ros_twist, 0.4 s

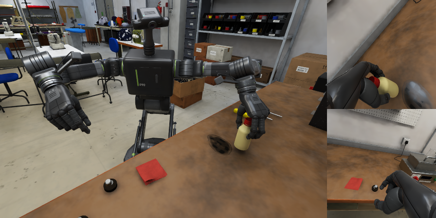R 651 -86 163, -10 43 -90, 90 42 10, 17, tips 15 24 125, 15 70 126, 6 44 74, -10 40 66, -22 40 59. L 529 426 95, 0 0 -100, -92 -40 0, 42, tips 15 -16 124, 23 -73 125, 6 -74 126, -10 -41 57, -21 -41 52. Camera 1030 183 451, -87 -9 -49, -10 99 1

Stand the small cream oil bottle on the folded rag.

right_twist: {linear: {x: 0.000, y: 0.000, z: 0.000}, angular: {x: 0.00, y: 0.00, z: 0.00}}
right_gripper: {position: 0.017}
right_thumb: {thumb_x: 0.000, thumb_y: 0.000, thumb_z: 0.000}
right_index: {index_x: 0.000, index_y: 0.000, index_z: 0.000}
right_middle: {middle_x: 0.000, middle_y: 0.000, middle_z: 0.000}
right_ring: {ring_x: 0.000, ring_y: 0.000, ring_z: 0.000}
right_little: {little_x: 0.000, little_y: 0.000, little_z: 0.000}
left_twist: {linear: {x: 0.071, y: -0.171, z: 0.086}, angular: {x: -0.01, y: 0.00, z: 0.06}}
left_gripper: {position: 0.027}
left_thumb: {thumb_x: 0.000, thumb_y: 0.000, thumb_z: 0.000}
left_index: {index_x: 0.000, index_y: 0.000, index_z: 0.000}
left_middle: {middle_x: 0.000, middle_y: 0.000, middle_z: 0.000}
left_ring: {ring_x: -0.002, ring_y: -0.005, ring_z: -0.004}
left_little: {little_x: 0.000, little_y: 0.000, little_z: 0.000}
